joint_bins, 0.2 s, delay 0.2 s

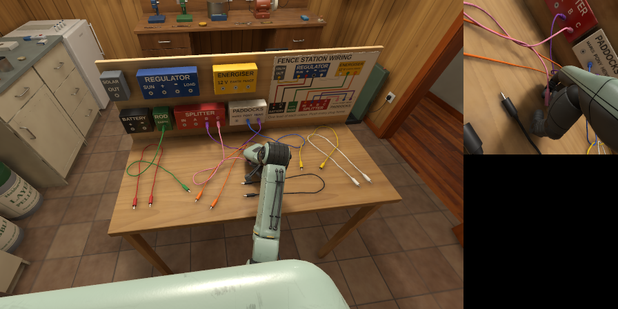R joints -74 22 105 13 -90 -36, 201 590 1, 20 7 -98, -35 94 -1, 18, tips 22 30 129, 23 82 131, 8 53 90, -14 48 80. Torso joints 564. Base. Head 83 48. Camera 39 79 682, 8 66 -74, 99 -12 0

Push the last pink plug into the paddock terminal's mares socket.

128 128 128 128 128 128 39 128 128 128 128 127 127 128 128 128 128 128 128 128 128 128 128 128 128
